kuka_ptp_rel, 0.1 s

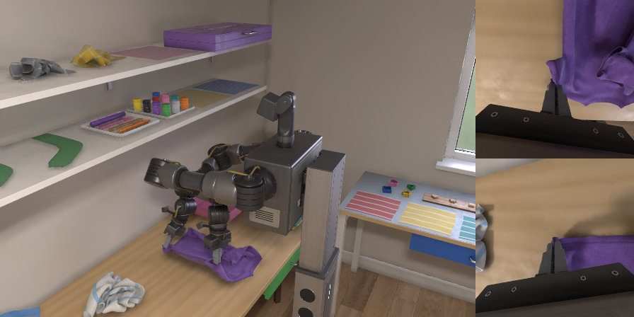R joints 75 -6 -107 76 -53 -29 -22, 538 105 58, 36 24 -90, 17 -97 -19, 3. L joints 89 0 -129 144 -67 -30 32, 254 151 102, 1 4 -100, -27 -96 -4, 3. Torso joints 775. Base. Camera -472 1421 1152, 42 -82 -38, -89 -46 2

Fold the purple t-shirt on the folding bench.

R: PTP_REL {A1 0.12, A2 1.58, A3 0.33, A4 1.64, A5 0.77, A6 0.26, A7 -0.20}
R: GRIP(0.7)
L: PTP_REL {A1 0.94, A2 -2.20, A3 1.03, A4 -0.29, A5 -0.10, A6 1.73, A7 3.20}
L: GRIP(1.3)
